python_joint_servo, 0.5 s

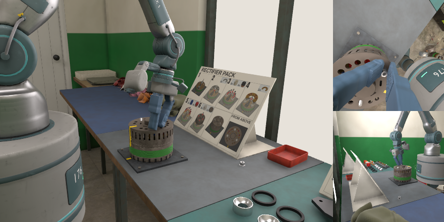R joints -26 30 125 -6 41 -100, 373 147 132, -20 -18 -96, -72 -64 27, 12. Torso joints 255. Camera 328 -631 399, 10 96 -27, 99 -11 0
arm.servo_j([-0.454, 0.522, 2.173, -0.110, 0.707, -1.753])
arm.gripper.move(0.012)
torso.move(0.255)

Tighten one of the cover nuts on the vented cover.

arm.servo_j([-0.400, 0.518, 2.181, 0.021, 0.705, -1.549])
arm.gripper.move(0.008)
